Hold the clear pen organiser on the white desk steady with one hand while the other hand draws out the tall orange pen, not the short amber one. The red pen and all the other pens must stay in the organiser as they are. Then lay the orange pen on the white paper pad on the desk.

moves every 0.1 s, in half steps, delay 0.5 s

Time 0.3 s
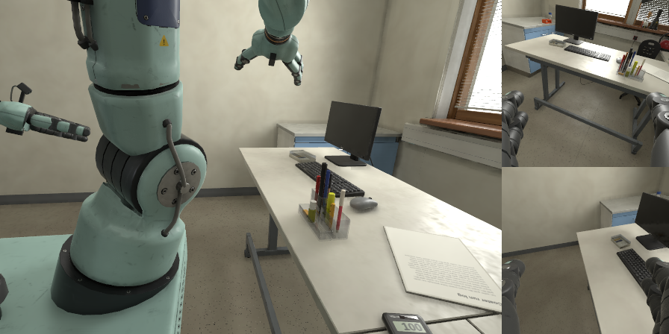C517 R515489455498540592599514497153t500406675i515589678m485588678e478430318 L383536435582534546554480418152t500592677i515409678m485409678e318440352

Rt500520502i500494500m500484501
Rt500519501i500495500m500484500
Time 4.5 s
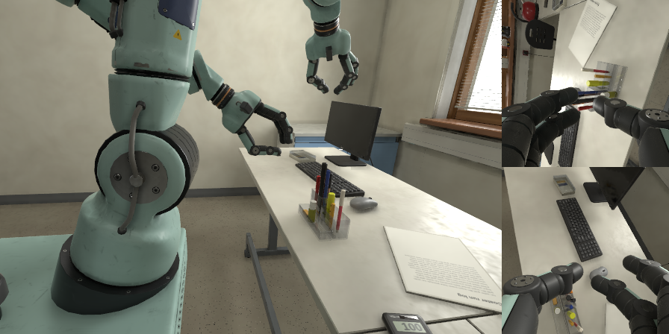C517 R563498458532575558595478478031t500486677i515559681m485519678e482429354 L528537424577563511442576470017t500521676i515482677m485482677e412456368

hold
L500500500
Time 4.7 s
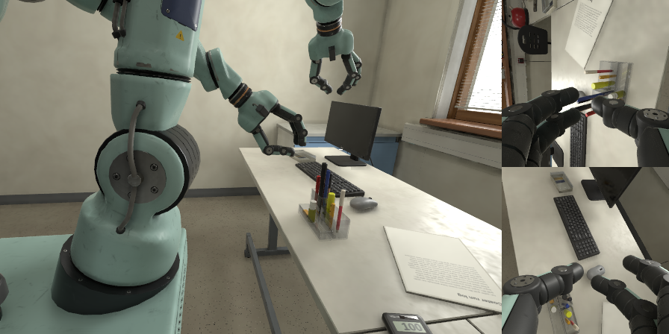C517 R565499458532576556595477477030t500486677i515559681m485519678e483429354 L536538424574566511437575481013t500519675i515483677m485483677e419461366

hold
hold
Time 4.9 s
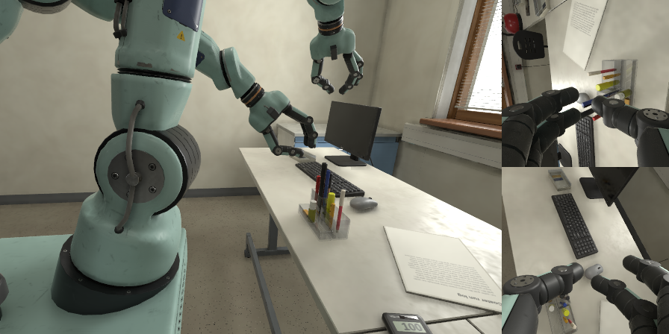C517 R566498458533576555594476477030t500486677i515559681m485519678e483429355 L541538425573567511434574487016t500521677i515482678m485482678e423464365

L500500500
R500506500e496506504 L500506500e504506494
